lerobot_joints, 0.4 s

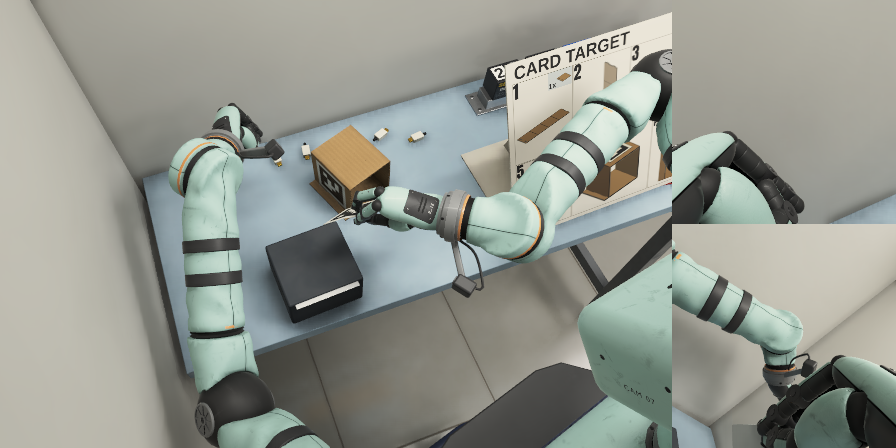R joints 89 49 -79 134 25 -79 109, 470 37 195, 60 34 -72, 54 50 68, 0, tips 12 34 104, 20 36 103, 5 40 104. L joints 66 26 -19 72 70 -71 48, 698 72 157, 12 -53 -84, -96 14 -22, 0, tips 18 -37 67, 15 -40 105, 5 -37 63. Torso joints 217. Base. Camera 150 275 872, 42 -26 -87, -56 -83 -2
{"right_j1.pos": 89.4, "right_j2.pos": 49.4, "right_j3.pos": -78.9, "right_j4.pos": 133.7, "right_j5.pos": 24.6, "right_j6.pos": -79.1, "right_j7.pos": 109.1, "right_grip.pos": 0, "right_thumb_x.pos": 12.5, "right_thumb_y.pos": 34.3, "right_thumb_z.pos": 103.7, "right_index_x.pos": 20.2, "right_index_y.pos": 36.5, "right_index_z.pos": 103.3, "right_middle_x.pos": 4.5, "right_middle_y.pos": 39.7, "right_middle_z.pos": 104.1, "left_j1.pos": 66.2, "left_j2.pos": 26.4, "left_j3.pos": -18.5, "left_j4.pos": 72.3, "left_j5.pos": 69.7, "left_j6.pos": -71.2, "left_j7.pos": 48.3, "left_grip.pos": 0, "left_thumb_x.pos": 17.7, "left_thumb_y.pos": -37.3, "left_thumb_z.pos": 67.3, "left_index_x.pos": 14.7, "left_index_y.pos": -40.4, "left_index_z.pos": 104.7, "left_middle_x.pos": 4.9, "left_middle_y.pos": -36.6, "left_middle_z.pos": 62.5, "t1.pos": 217.4, "forward.pos": 0.0, "left.pos": 0.0, "turn_left.pos": 0.0}

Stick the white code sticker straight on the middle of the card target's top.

{"right_j1.pos": 91.8, "right_j2.pos": 48.4, "right_j3.pos": -78.5, "right_j4.pos": 129.4, "right_j5.pos": 37.1, "right_j6.pos": -95.7, "right_j7.pos": 111.5, "right_grip.pos": 0, "right_thumb_x.pos": 14.4, "right_thumb_y.pos": 46.5, "right_thumb_z.pos": 99.3, "right_index_x.pos": 17.2, "right_index_y.pos": 33.4, "right_index_z.pos": 102.3, "right_middle_x.pos": 3.5, "right_middle_y.pos": 37.2, "right_middle_z.pos": 102.9, "left_j1.pos": 66.2, "left_j2.pos": 26.4, "left_j3.pos": -18.5, "left_j4.pos": 72.2, "left_j5.pos": 69.8, "left_j6.pos": -71.3, "left_j7.pos": 48.3, "left_grip.pos": 0, "left_thumb_x.pos": 17.6, "left_thumb_y.pos": -37.4, "left_thumb_z.pos": 67.4, "left_index_x.pos": 14.6, "left_index_y.pos": -40.2, "left_index_z.pos": 105.0, "left_middle_x.pos": 4.8, "left_middle_y.pos": -36.6, "left_middle_z.pos": 62.4, "t1.pos": 217.1, "forward.pos": -0.1, "left.pos": 0.0, "turn_left.pos": 0.0}
